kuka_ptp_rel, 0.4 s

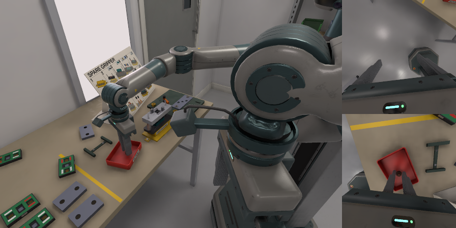R joints 90 1 -95 53 -87 85 13, 735 32 27, 0 0 -100, 63 -77 0, 23. L joints -14 125 24 113 123 -83 33, 462 429 276, 0 0 -100, 0 -100 0, 128. Torso joints 604. Base. Camera 563 588 604, -2 -81 -59, -100 3 -1

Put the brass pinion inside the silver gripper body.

R: PTP_REL {A1 0.34, A2 0.23, A3 0.12, A4 0.46, A5 0.16, A6 0.29, A7 0.21}
